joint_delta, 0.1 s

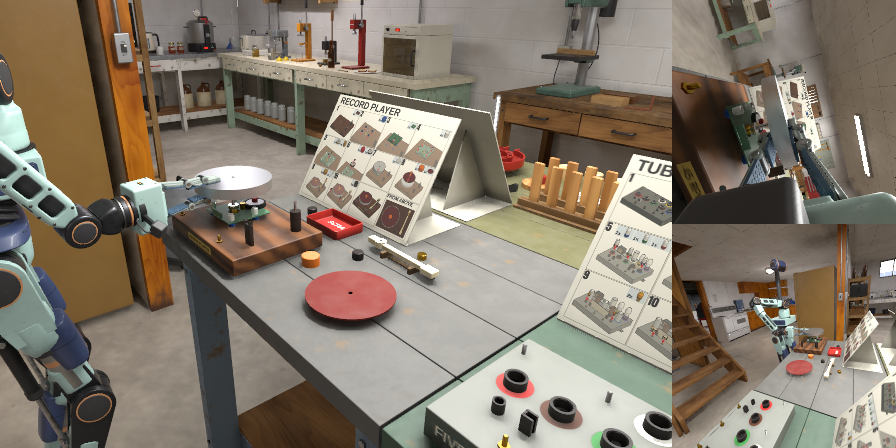R joints 111 75 32 124 77 57 84, 385 -270 127, 99 14 2, -2 -1 100, 16. Torso joints 439. Base. Camera -22 -1247 487, 56 72 -40, 79 -61 0

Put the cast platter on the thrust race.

R500509495492494506499484 B500500500
